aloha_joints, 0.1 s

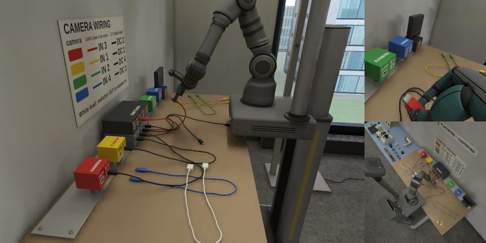R joints 8 18 39 133 109 -63 6, 415 32 140, 50 -4 -87, -7 -100 0, 2, tips 14 29 104, 13 49 105, 6 37 53. Torso joints 593. Base. Camera 244 1057 495, 12 -90 -41, -99 -14 1
[0.141, 0.320, 0.677, 2.313, 1.901, -1.103, 0.104, 0.02, 0.014, 0.029, 0.104, 0.013, 0.049, 0.105, 0.006, 0.037, 0.053, 0.593, 0.000, 0.000, 0.000]

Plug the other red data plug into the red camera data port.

[0.140, 0.275, 0.697, 2.353, 1.845, -1.034, 0.055, 0.00, 0.014, 0.041, 0.100, 0.016, 0.037, 0.102, 0.006, 0.037, 0.053, 0.593, 0.000, 0.000, 0.000]
